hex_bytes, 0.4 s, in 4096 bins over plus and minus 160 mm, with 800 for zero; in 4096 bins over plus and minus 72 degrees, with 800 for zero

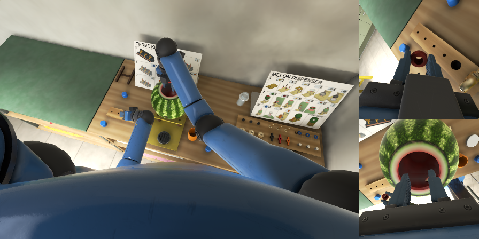R -47 647 463, 0 100 1, 89 0 -46, 36. L -309 829 399, -69 62 38, 72 63 28, 33. Base. Camera 962, 0 91 41, 100 0 0

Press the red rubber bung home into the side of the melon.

8008008008008008009E86F981060191EA14AEBB65800800800
